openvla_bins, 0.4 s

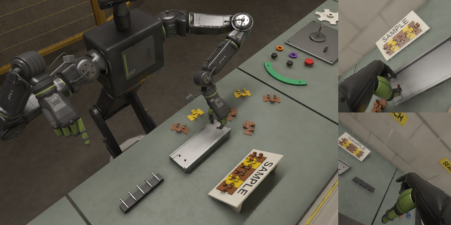R -275 54 847, 3 66 75, 70 53 -49, 72, tips 15 -12 123, 15 106 124, 6 44 75, -10 40 66, -21 39 60. L 210 52 1273, 3 66 75, -70 -52 49, 17, tips 15 -24 125, 15 -69 126, 6 -44 74, -10 -41 66, -22 -39 60. Base. Camera 1066, -3 -66 -75

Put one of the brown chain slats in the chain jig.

128 128 128 128 128 128 191 128 128 128 128 128 128 128 128 128 128 128 128 128 128 128 143 119 121 129 144 146 57 128 131 128 128 126 128 128 128 128 128 128 128 128 128 128 128 128 128
